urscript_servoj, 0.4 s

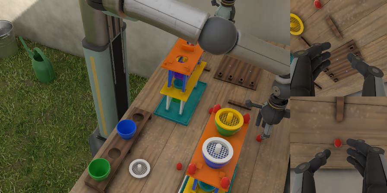R joints 84 7 -123 52 -56 16 45, 636 -112 65, 0 3 -100, -12 99 3, 35, tips 0 -27 145, 23 26 146, 0 26 146, -23 26 146. L joints 97 72 -124 132 -68 -16 19, 334 334 144, 0 1 -100, 60 80 0, 36, tips 0 28 144, 23 -26 146, 0 -26 146, -23 -26 146. Torso joints 771. Base. Camera 530 -895 943, -31 62 -72, 90 44 -1
servoj([1.4592, 0.1274, -2.1541, 0.9151, -0.9856, 0.2773, 0.7787]) # right
rq_move(184) # right
set_thumb([0.000, -0.027, 0.145]) # right
set_index([0.023, 0.026, 0.146]) # right
set_middle([0.000, 0.026, 0.146]) # right
set_ring([-0.023, 0.026, 0.146]) # right
servoj([1.6942, 1.2562, -2.1669, 2.3000, -1.1821, -0.2866, 0.3298]) # left
rq_move(182) # left
set_thumb([0.000, 0.028, 0.144]) # left
set_index([0.023, -0.026, 0.146]) # left
set_middle([0.000, -0.026, 0.146]) # left
set_ring([-0.023, -0.026, 0.146]) # left
set_torso([0.771])
set_base([0.000, 0.000, 0.0000])

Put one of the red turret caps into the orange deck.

servoj([1.4511, 0.1311, -2.1529, 0.9166, -0.9796, 0.2740, 0.7776]) # right
rq_move(183) # right
set_index([0.023, 0.026, 0.147]) # right
set_middle([0.000, 0.026, 0.147]) # right
set_ring([-0.023, 0.026, 0.147]) # right
set_thumb([0.000, 0.029, 0.144]) # left
set_index([0.023, -0.025, 0.147]) # left
set_ring([-0.023, -0.025, 0.146]) # left
